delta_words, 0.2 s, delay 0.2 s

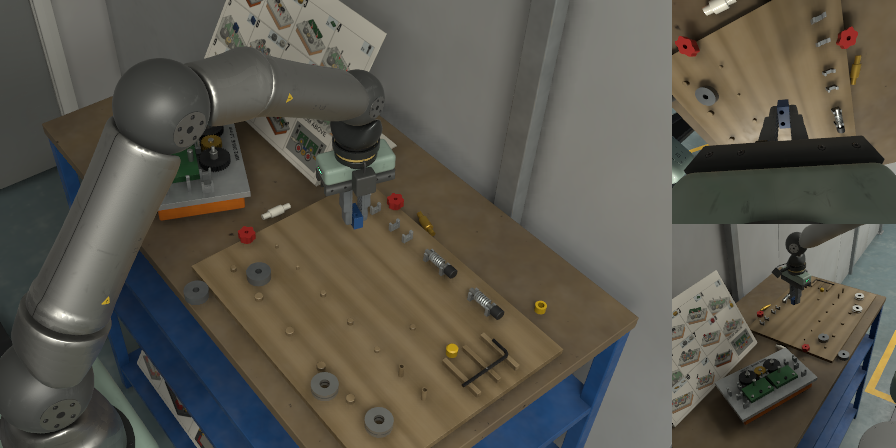R 33 930 957, 0 100 0, 94 0 35, 15. Base. Camera 1040, 0 71 71, 100 0 0

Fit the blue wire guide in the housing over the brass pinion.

R left 77 up 13 away 65 cw 2 close 8 B500500500
